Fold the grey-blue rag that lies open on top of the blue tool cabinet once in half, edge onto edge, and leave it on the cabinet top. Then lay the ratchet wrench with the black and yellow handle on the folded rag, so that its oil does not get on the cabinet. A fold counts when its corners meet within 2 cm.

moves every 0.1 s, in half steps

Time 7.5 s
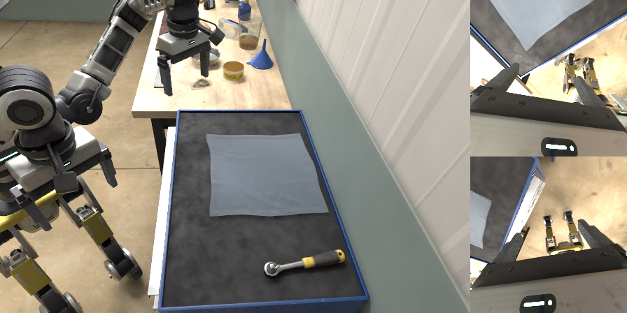C547 R437615324500600500434500425110e376588297 L474610411500600500434500425110e435586463

R500500500500500500491 L500500500500500500491
R509506505499496496500 L507512505499494496500e493506511
R521512513498490491480e498492507 L517532514495486488488e483516527
R532520520497484487500e499492508 L525550521492480481500e472524538
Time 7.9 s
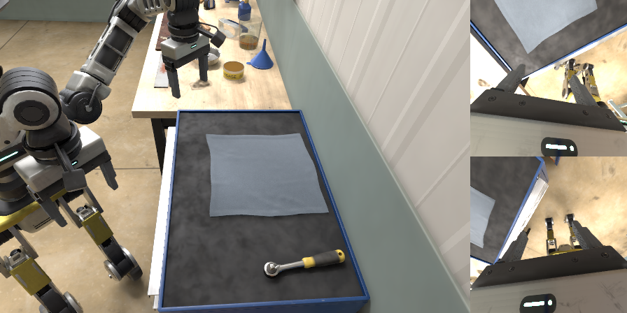C547 R441617326505600499438502422089e376587297 L477615413506600498439502421088e434588465

R537524524496480483487 L529560526489476478487e467530542
R542526523498480481500 L531562529491476476500e473542543
R542524523498480481487 L533562527491474476488e479548541
R542524525498480481500 L532562526489474478500
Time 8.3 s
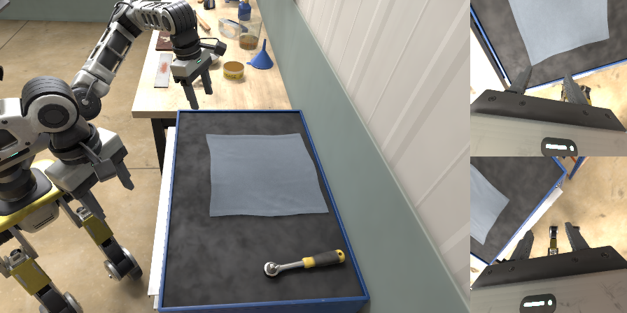C547 R450623331519598499452508413063e378589298 L484629419525597493457505410063e428597475

R542524525496478480488 L530560527491476476487
R543526527496478480500 L536560525491476476500
R544526526498478478488 L541560521491474476488
R548530528498476478500 L547560513491474476500
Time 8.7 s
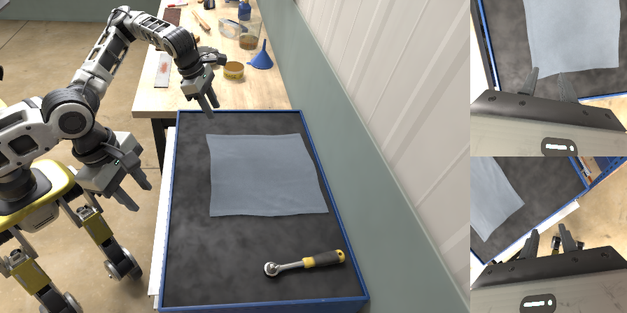C547 R459629337534594501469512406039e381592299 L492642424544590493476504403038e421604480

R551532531497474477492 L555558504491474476492
R552534535495474475500 L566552490491478479500
R553534534495474475497 L575546472493482482497
R549532532497476477500 L581534457495486488500
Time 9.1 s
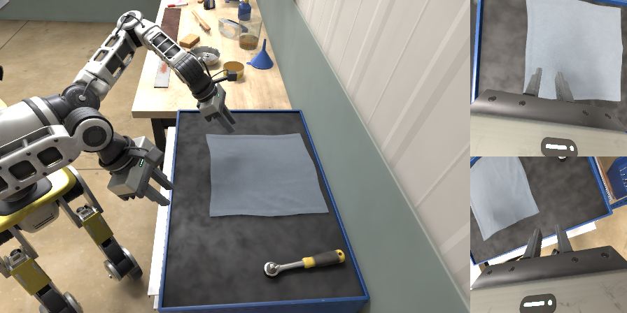C547 R471636345550587507491513401028e385598299 L507653420557582496492501400027e428606479

R544530529498478478500 L582520443498490491500
R537526524498482481500 L577510439498494494500
R528522518499484486500 L564504442
R524518517498486488500 L558502450
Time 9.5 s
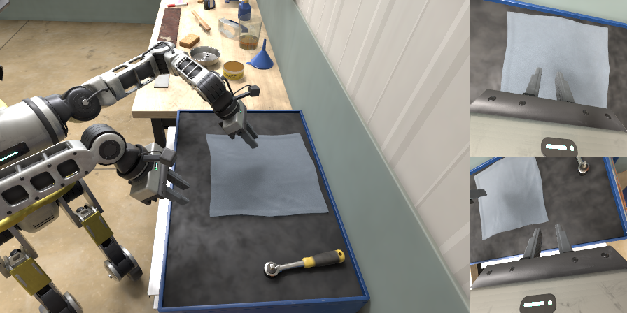C547 R479642350559580513506511401028e388603300 L523655407560580497495500400027e450624470

R525518518498488488500 L564504445500498500500e580636408
R529522520499486486500 L572504433e572596386
R532524520499484486500 L574498424
R532524520497484484500 L574500424
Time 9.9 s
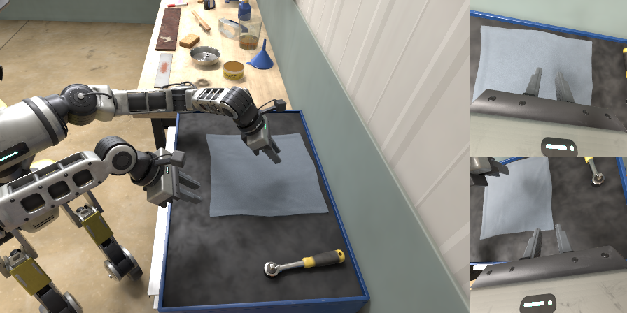C547 R485647354565573519518509402028e391608301 L539656392559581497496499400027e466646447

R532524523497482484500 L577500427
R531524522497482484500 L577500427
R531526522497484484500 L577502427
R531528522499484486500 L577506429
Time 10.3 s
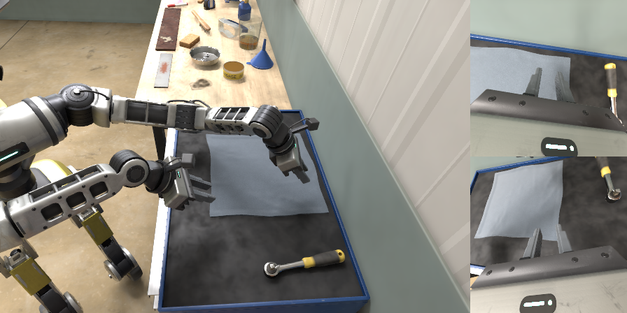C547 R492652359571566526532503405028e394615303 L556656376559581497496500400027e474645422

R526530520498486488500 L566510438
R521530513498490488500 L552512450
R513534510499492493500 L534524469
R505540506499496496500 L520536486
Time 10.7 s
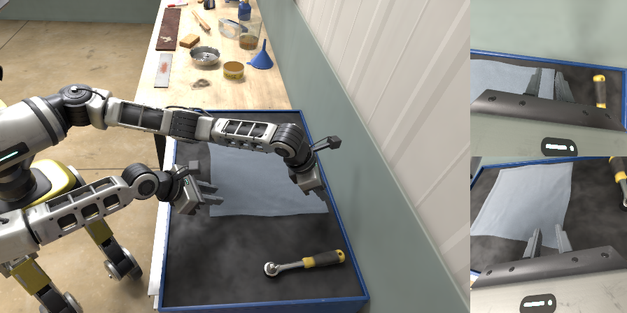C547 R496660362573561531539500408028e396622305 L566660366559581497496500400027e474638403

R503530503 L509530498
R501512502 L503512500
R499502498
hold
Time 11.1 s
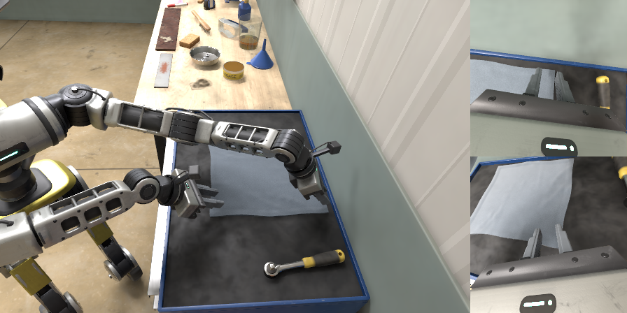C547 R496663363573561531539500408028e396624306 L567663366560580497496500400027e474639403

hold
R500502500 L501506502
R500506500 L500510500
R500512500 L500512500
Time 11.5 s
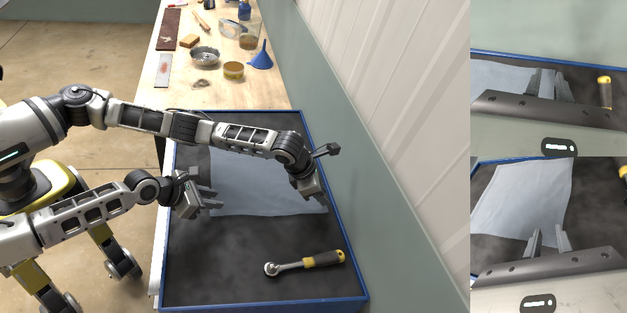C547 R496664362573561531539500408028e396624305 L567665366560580497496500400027e474639403

R500512500 L500510500
R500510500 L500508500
R500510500 L500510500
R500510500 L501512502502502499500
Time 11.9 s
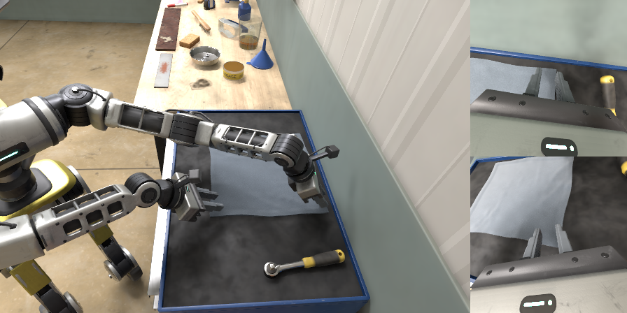C547 R496666362573561531539500408028e397625305 L567667366560580497496500400027e474641403

R500510500 L501510502
R500512500 L500510500500500500500
R500512500 L500510500
R500510500 L500512500
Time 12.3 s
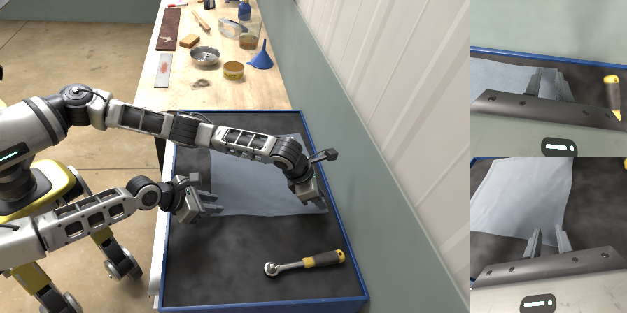C547 R496669362573561531539500408028e397627306 L567669366560580497495500400027e474642404

R500510500501498502500 L500512500
R500510500 L500510500
R502510499 L500510500
R500512500 L500510500
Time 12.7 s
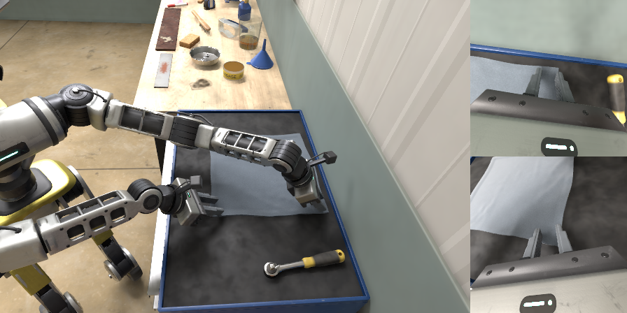C547 R497671362572561532540501408028e397628306 L567672366560580497495500400027e473643404

R500512500 L501510502
R500510500 L500510500
R500510500 L500512500
R500514500 L500514500
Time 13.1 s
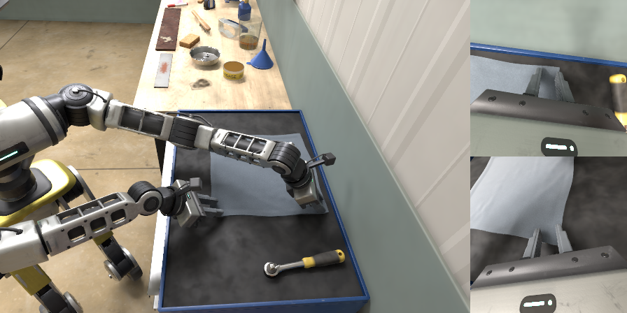C547 R496672362573561532540500408028e397629306 L567673366561580497495500400027e473644404

R502502499500500500500 L502502499500500500500
R500500500 L500502500
hold
R500502500 L500502500
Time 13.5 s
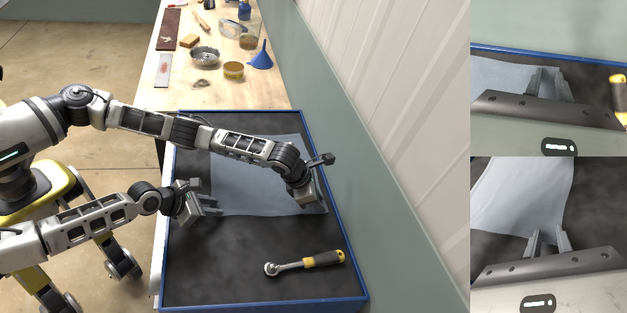C547 R496672362573560532540500408028e397629305 L567673366561579497495500400027e473645405

hold
hold
hold
R500504500 L500504500501500502500
R500506500 L500506500
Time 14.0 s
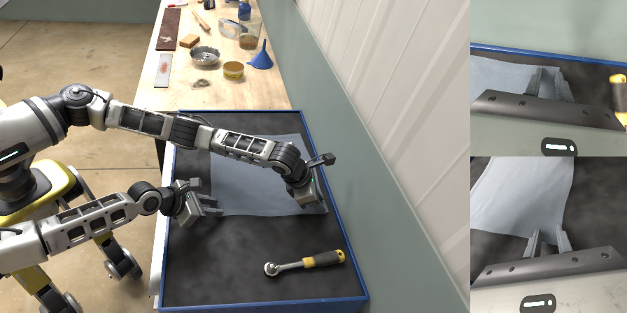C547 R496672362573560532540500408028e397629305 L567673366560580497495500400027e473644404

L501508502
R500506500498502501493 L501508502498500501493
R500508500 L500508503
R500508503500500503493 L501508504501500502493
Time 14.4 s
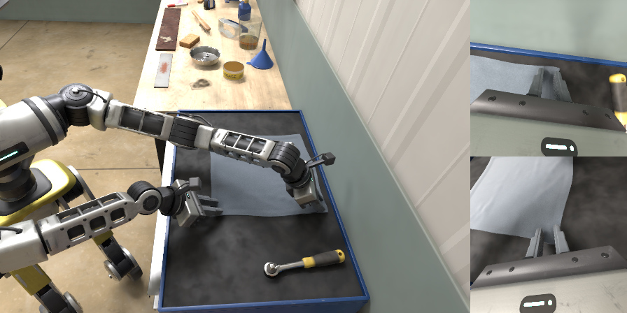C547 R496672363573560531539500408014e397629306 L567673367560580497495500400013e473645405

R499508506 L501508507
R501508507501500502494 L501510507501500502495
R499510508 L502510509
R501510507498500501495 L502508509501500502495
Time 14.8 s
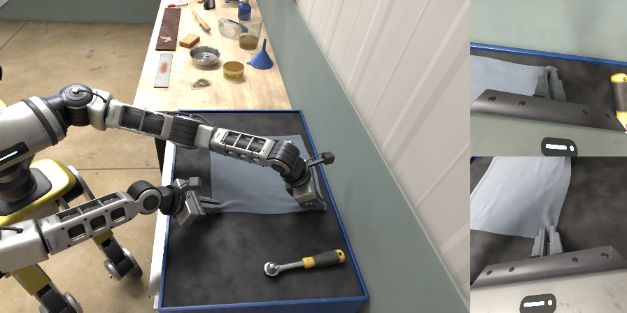C547 R496672363574560532539501408003e397629306 L566673367560580497495500400003e473645405

R499508508 L502510509
R499510508 L502510509
hold
hold
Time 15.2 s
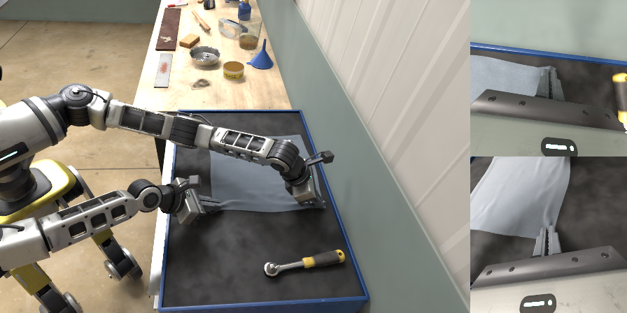C547 R496672364574560531539500408003e397629307 L566673368560580497494500400003e473646406

R495490478501502504500 L499490477499502496500
R491472451499506506500 L495472453498504491500
R490454434500510503500 L491452432499506486500
R489446429500510503500 L489444426497506484500
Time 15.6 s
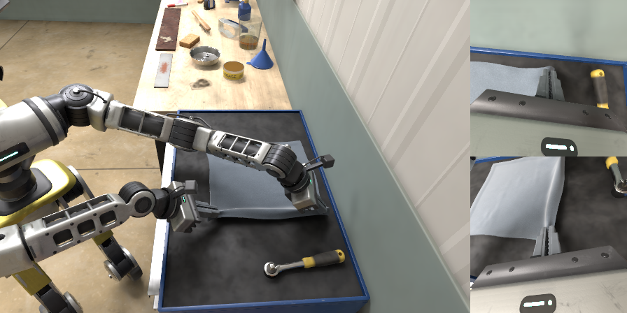C547 R495665353574562527534501406003e394625300 L565666357566575494491500400003e473645403

R489448426498510504500 L490446428497506484500
R490448428500512503500 L490448428497508484500
R489448429500512503500 L487446428497508484500
R487448428500512503500 L487444428499508486500
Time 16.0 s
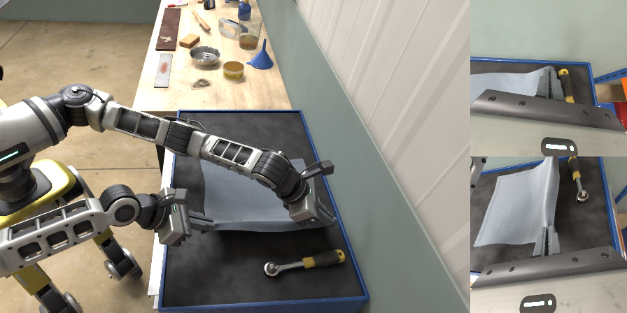C547 R492653337575563521526501403003e389618292 L562654341574567489486499401003e472641395

R487448428500510503500 L487448428499508486500
R489448429500510503500 L487448428497508484500
R489448429498512504500 L487446430497506484500
R486454439498510504500 L487452440497506487500
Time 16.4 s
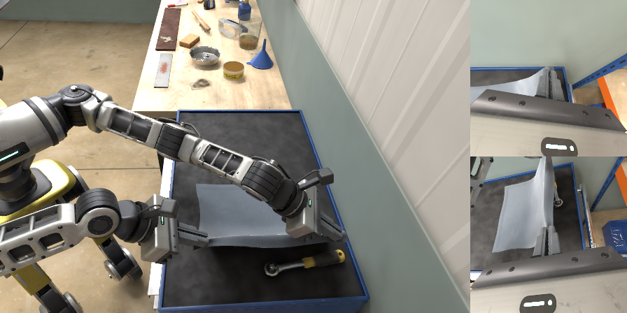C547 R490642321574565514518501402003e383613286 L559642325580558484481500402003e469635384

R487486490 L488486489499502496500
R490522544500498500500 L493524545501496504500
R496540571500494500500 L498544574500494510500
R496542571500494500500 L498544574502494512500e518536566
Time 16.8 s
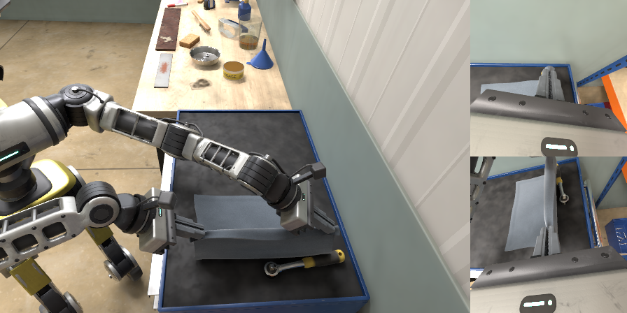C547 R488646330574565516520501402003e383612287 L557646334578561486483499401003e471640390

R495542569500494500500 L497544572502494512500
R495542569500492500500 L497544572502494512500
R495538563500492500500 L498542567502494512500
R496530552500494500500 L499534555502494509500
